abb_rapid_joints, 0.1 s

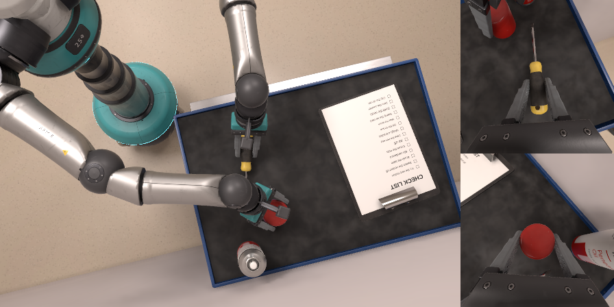R joints 85 12 -83 41 -113 61 29, 681 -98 46, 54 4 -84, 6 -100 0, 64. L joints 79 25 -77 78 -97 69 -10, 535 -5 39, 23 -40 -88, -87 -50 0, 32. Torso joints 282. Camera 548 -114 1005, -5 9 -100, 85 52 0
T_ROB_R: MoveAbsJ [85.0,12.0,-83.2,41.3,-112.8,60.9,29.3], vmax, fine, tool0;
T_ROB_R: g_MoveTo 64.0;
T_ROB_L: MoveAbsJ [78.9,25.1,-76.6,77.8,-97.2,68.7,-9.8], vmax, fine, tool0;
T_ROB_L: g_MoveTo 32.2;
Set_torso [282.0];

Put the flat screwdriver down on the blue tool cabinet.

T_ROB_R: MoveAbsJ [83.4,11.7,-83.5,40.5,-113.2,59.2,29.2], vmax, fine, tool0;
T_ROB_R: g_MoveTo 54.5;
T_ROB_L: MoveAbsJ [77.1,25.0,-77.4,77.7,-98.5,66.8,-10.0], vmax, fine, tool0;
T_ROB_L: g_MoveTo 0.5;
